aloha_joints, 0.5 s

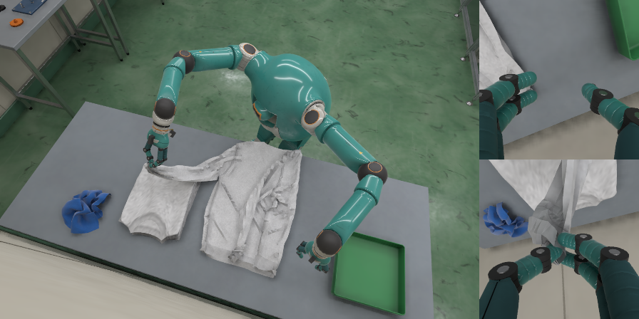R joints 129 41 -79 64 -95 71 128, 714 -22 293, 56 17 -81, -28 96 0, 0, tips 0 -5 143, 12 6 146, -12 5 145. L joints 80 106 -58 76 -78 87 89, 455 618 162, 6 6 -100, -9 99 6, 49, tips 0 34 146, 12 -32 146, -12 -33 147. Torso joints 405. Base. Camera 755 558 1218, -30 -36 -88, -78 62 1
[1.396, 1.855, -1.007, 1.326, -1.357, 1.526, 1.549, 0.39, 0.000, 0.034, 0.146, 0.012, -0.032, 0.146, -0.012, -0.033, 0.147, 2.255, 0.720, -1.375, 1.115, -1.653, 1.238, 2.228, 0.00, 0.000, -0.005, 0.143, 0.012, 0.006, 0.146, -0.012, 0.005, 0.145, 0.405, 0.000, 0.000, 0.000]

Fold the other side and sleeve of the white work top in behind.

[1.396, 1.855, -1.007, 1.326, -1.356, 1.525, 1.549, 0.39, 0.000, 0.034, 0.146, 0.012, -0.033, 0.146, -0.012, -0.032, 0.147, 2.195, 0.623, -1.401, 0.883, -1.692, 1.172, 2.186, 0.00, 0.000, 0.005, 0.138, 0.012, -0.002, 0.142, -0.012, -0.003, 0.141, 0.405, 0.000, 0.000, 0.000]
